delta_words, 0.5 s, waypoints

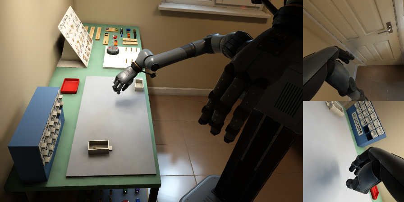R -87 731 1030, -30 94 17, -70 -9 -71, 20, tips 17 29 123, 25 65 125, 6 65 125, -13 41 67. L 160 231 303, 0 100 0, 75 0 66, 96, tips 17 13 122, 29 -106 123, 6 -107 125, -18 -107 121. Camera 812, 6 61 79, 99 -11 0

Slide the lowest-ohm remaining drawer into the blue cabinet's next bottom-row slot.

R right 54 down 1 away 110 tipaway 1 ccw 32 open 1t500500500i500501500r500500500 L right 0
